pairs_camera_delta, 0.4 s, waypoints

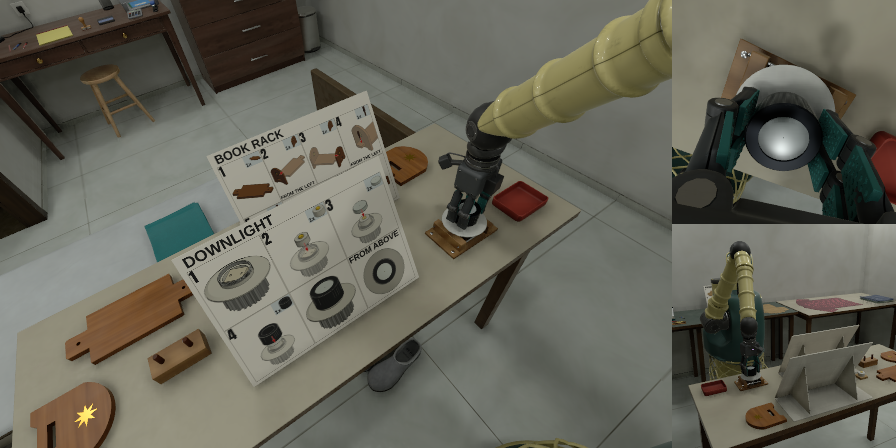R 309 -31 782, 10 65 75, 76 -54 37, 57. Camera 680, -11 -65 -75

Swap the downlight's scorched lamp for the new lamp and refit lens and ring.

position x=+0 y=+0 z=-1 rotation rx=-2.2 ry=-13.7 rz=-15.9 grip=-9
